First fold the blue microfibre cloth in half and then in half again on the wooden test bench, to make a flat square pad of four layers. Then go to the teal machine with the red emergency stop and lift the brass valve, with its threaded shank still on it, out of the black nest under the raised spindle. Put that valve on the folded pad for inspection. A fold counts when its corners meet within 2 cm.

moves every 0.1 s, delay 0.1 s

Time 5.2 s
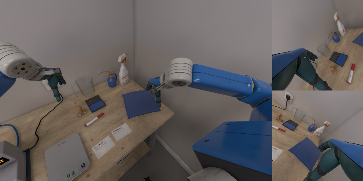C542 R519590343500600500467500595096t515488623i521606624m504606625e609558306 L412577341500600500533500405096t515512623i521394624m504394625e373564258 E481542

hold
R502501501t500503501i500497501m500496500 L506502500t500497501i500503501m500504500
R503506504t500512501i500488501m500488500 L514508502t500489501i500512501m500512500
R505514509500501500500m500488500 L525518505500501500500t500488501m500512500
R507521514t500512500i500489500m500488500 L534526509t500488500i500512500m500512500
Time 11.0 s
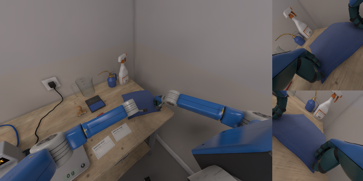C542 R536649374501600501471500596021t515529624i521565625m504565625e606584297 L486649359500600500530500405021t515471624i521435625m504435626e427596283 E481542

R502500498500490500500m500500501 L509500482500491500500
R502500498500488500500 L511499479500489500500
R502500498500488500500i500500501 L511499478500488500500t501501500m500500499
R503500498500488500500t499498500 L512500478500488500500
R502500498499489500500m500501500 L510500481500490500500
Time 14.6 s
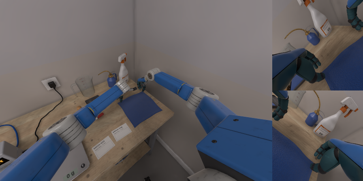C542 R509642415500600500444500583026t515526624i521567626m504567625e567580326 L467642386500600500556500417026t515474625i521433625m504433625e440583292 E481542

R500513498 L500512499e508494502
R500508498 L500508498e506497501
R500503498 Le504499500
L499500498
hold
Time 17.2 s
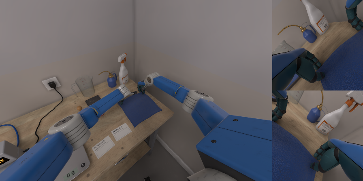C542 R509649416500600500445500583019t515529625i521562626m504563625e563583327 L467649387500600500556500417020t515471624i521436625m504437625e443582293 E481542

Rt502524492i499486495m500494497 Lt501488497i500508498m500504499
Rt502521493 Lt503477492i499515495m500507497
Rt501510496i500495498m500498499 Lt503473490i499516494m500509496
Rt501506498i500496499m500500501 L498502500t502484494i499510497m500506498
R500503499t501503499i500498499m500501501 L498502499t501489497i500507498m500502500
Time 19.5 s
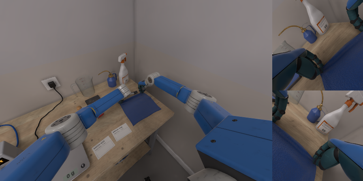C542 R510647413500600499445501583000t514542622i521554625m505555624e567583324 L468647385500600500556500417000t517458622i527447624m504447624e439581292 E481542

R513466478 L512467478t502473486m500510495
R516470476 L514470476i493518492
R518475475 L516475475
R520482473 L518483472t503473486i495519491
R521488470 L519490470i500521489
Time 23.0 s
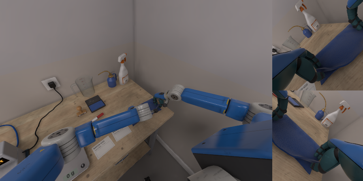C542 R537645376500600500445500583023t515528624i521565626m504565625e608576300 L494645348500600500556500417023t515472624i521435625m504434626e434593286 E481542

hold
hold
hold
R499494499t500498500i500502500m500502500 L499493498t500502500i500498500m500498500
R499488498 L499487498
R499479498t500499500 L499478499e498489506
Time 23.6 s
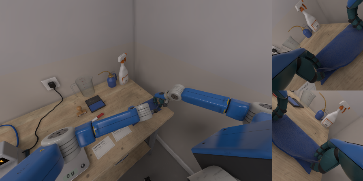C542 R537644376500600500445501583023t515528624i521565626m504566625e608575300 L494644347500600500556500417023t515472624i521434625m504434626e434592286 E481542

R498472498501499500500t500498500i500503500m500503500 L497472498t500506500i500494500m500494500
R495471497501496500500 L490470495500501500500t500510500i500490500m500491500
R491477494500492499500 L480472490500502500500e477491502
R486485492499488499500 L467477486500503500500e461484501
R481491490499484498500 L457481482500504500500e452483496
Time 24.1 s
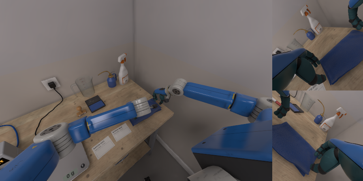C542 R535634375501600500441500580030t515525624i521569626m504569625e609569301 L490633346500600500554500416042t515481624i521425625m504425626e428588288 E481542

R479496489500481498500 L451485480500504500500e449488488
R478497488500480498500 L450485479499504500500e450492481
R479497488500481499500 L450485479499505500500e451492477
R479496488499481499500 L451485479500505501500e453491474
R480497488499481499500 L451485478500505501500e453488471
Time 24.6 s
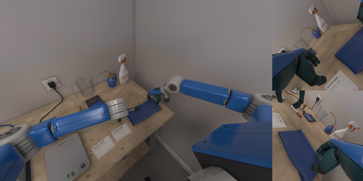C542 R526632371504600500419503559030t515525624i521569626m504570625e607569305 L468625337500600500548500412045t515483624i521423625m504424626e403582281 E481542

R480497489500480498500 L450485479499504500500e454485467
R479497488500480498500 L450485480499504500500e456483464
R479497488500481498500 L451485479500504500500e459481460
R479497488500481499500 L451485478500504500500e462482455
R479497489500481498500 L451485479500504500500e465483451
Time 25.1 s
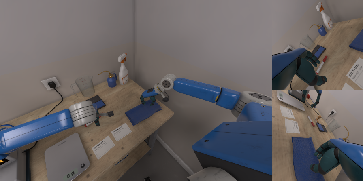C542 R516631365506600501404506528030t515525624i521569626m504570625e601571310 L444618327500600500541500409045t515483624i521423625m504424626e380574264 E481542

R479497488499481498500 L450486479500505500500
R479497488499481498500 L452486480500505500500
R480498488499480498500 L457486482500504500500
R479501488500480498500 L465488484499503500500
R480504489500481499500 L478493490
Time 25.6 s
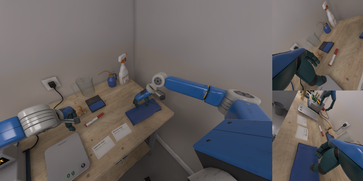C542 R507630360509600503401509495030t515525624i521569626m504570625e593574316 L421611318500600501534501406045t515483624i521423625m504424626e366563238 E481542

R480507489500481499500 L489496495
R481509489499481498500
R481509489500481498500
R481509489500481498500
R482508490500482499500
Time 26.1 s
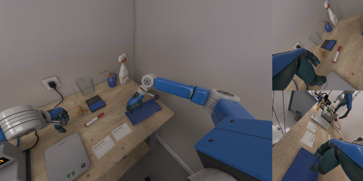C542 R497634355510599505408511463030t515525624i521569626m504570625e582578321 L415609316500600500533500405045t515483624i521423625m504424626e363559232 E481542

R486506491500486499500
R491503494500491499500
R496501497
hold
hold
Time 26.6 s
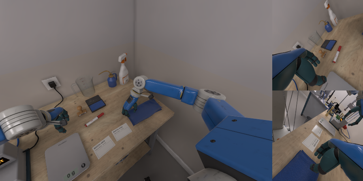C542 R490637352511599507418513445030t515525624i521569626m504570625e574580324 L415609316500600500533500406045t515483624i521423625m504424626e364559232 E481542

hold
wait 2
R502499500 L502499500
hold
hold
R501499499
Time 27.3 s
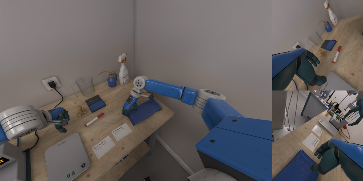C542 R491637352511599507418513445030t515525624i521569626m504570625e574580324 L415609316500600500533500406045t515483624i521423625m504424626e364559232 E481542

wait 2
R502507498
R504514497499500501500
R504519496e500506497
R503517498
R501513498
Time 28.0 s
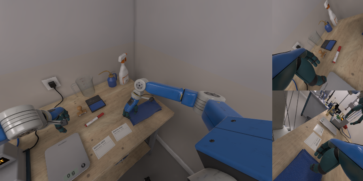C542 R492642352510599506417512445030t515525624i521569626m504570625e574582323 L415609316500600500533500406045t515483624i521423625m504424626e364559232 E481542

R501509498
R501504499
hold
R500499499
hold
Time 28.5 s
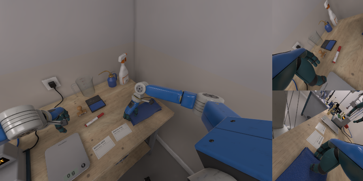C542 R492647352510599506417512445030t515525624i521569626m504570625e574584323 L415610316500600500533500406045t515483624i521423625m504424626e364559232 E481542

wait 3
R501501499
R501503499
R501505499
R500505500
R501506500
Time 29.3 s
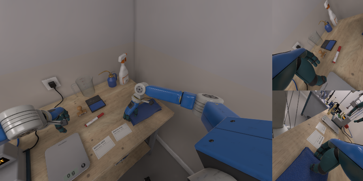C542 R492648352510599506417511445029t515525624i521569625m504569625e574585323 L415609316500600500533500406045t515483624i521423625m504424626e364559233 E481542

R501505500
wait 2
Rt501500500i499503501m500502501
Rt501506500i500497501m500497501
Rt500506500
Ri500496500m500496501
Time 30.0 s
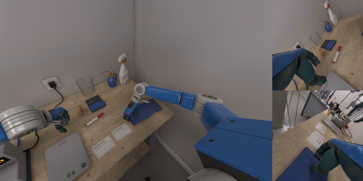C542 R491648352509599506418511445028t515525624i521567625m504567625e573585323 L415610316500600500533500406045t515483624i521423625m504424626e364559233 E481542

Ri500498500m500498500
Rt501513497i499492498m500496499
Rt502524492i499485495m500493497
Rt503529488i499482493m500491496
R503504500t502520492i500487495m500494498
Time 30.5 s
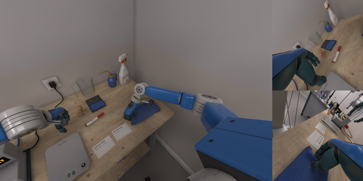C542 R491649352509599506418511445007t515537623i521558624m504561624e573585323 L415610316500600500533500406045t515483624i521423625m504424626e364559233 E481542

Rt502515495i500490497m500497500
R502504500t501512496i499492498m500498500
R503505500t501514495i499490497m500497500
Rt503525488i499483493m500493497
Rt503527487i499482492m501492497
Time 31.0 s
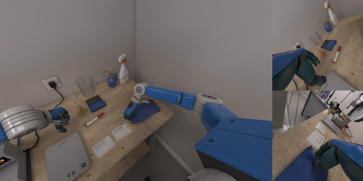C542 R491649352509599507417511445004t516538623i521557624m504558624e573585323 L415609316500600500533500406045t515483624i521423625m504424626e364559233 E481542

R503505500i499482492
Rt503527487i498482492
Ri497481492m500493497
Rt503528487m500493497
hold
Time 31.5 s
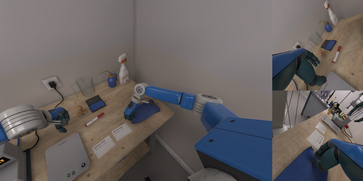C542 R491649352509599507417511445002t516539623i524555624m505556623e573585323 L415609316500600500533500406045t515483624i521423625m504424626e364559233 E481542

Rt502529486m500492497
hold
R504504499t501530486
R506499501i492484493m500493497
R509492503
R512481506t501531485i491483492
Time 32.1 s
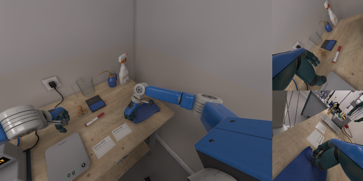C542 R491649352510599507417512445000t518539623i528553624m504554623e573585323 L415610316500600500533500406045t515483624i521423625m504424626e364559233 E481542

R512471507501500500500m500493497
R511470506i491482492
R509476504i493481491m501492497
R506486502t503530485i494480491
Ri494479490
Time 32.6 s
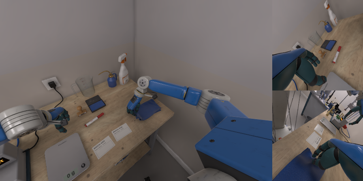C542 R496638355510599507417512445000t516540623i525554625m504553623e577580323 L415609316500600500533500405045t515483624i521423625m504424626e364559232 E481542

Rm500491496
R500499499500500499500t505530485i498477489
hold
Rt505531484
hold
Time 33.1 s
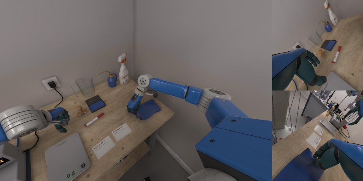C542 R497637355511599507418513445000t514540623i522554626m504553624e578579323 L415609316500600500533500406045t515483624i521423625m504424626e364559232 E481542

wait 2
R504495501
R508491503
R514484507
R519481510
R524482513499500501500
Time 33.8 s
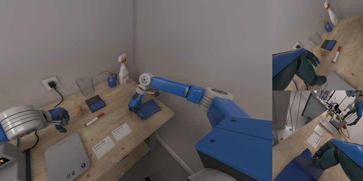C542 R499634356511599507418513445000t514540623i521554626m504553624e579577323 L415610316500600500533500406045t515483624i521423625m504424626e364559232 E481542

R528487515
R530496517
R531503518
R530509517e506496498
R529512516e504498498
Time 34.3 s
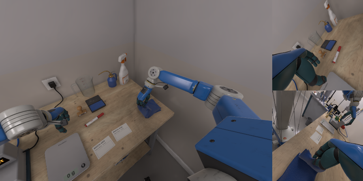C542 R512630364510599506418511445000t514540623i521554626m504553624e584574322 L415609316500600500533500406045t515483624i521423625m504424626e364559232 E481542

R526514515
R522515512
R516514509501501499500
R513513507
R510512505
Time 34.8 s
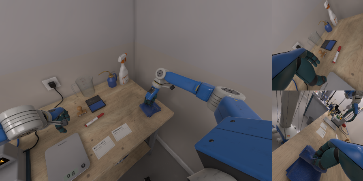C542 R524638372510599506417512445000t514540623i521554626m504553624e586575321 L415610316500600500533500406045t515483624i521423625m504424626e364559232 E481542

R509511504
R506508503
R504505502
hold
Rt505531485
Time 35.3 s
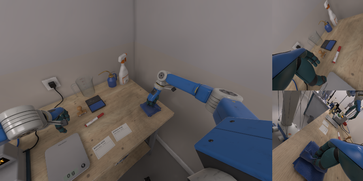C542 R528643374510599507417512445000t514540623i521554626m504553624e585577321 L415610316500600500533500406045t515483624i521423625m504424626e364559232 E481542

Rt504521490i499486493m501497497
R501498499t502500498i500502498m501508500
Rt501486501i499513500m501514501
Rt501483501i498514500m500515501
Rt501483501i499514500m500512501
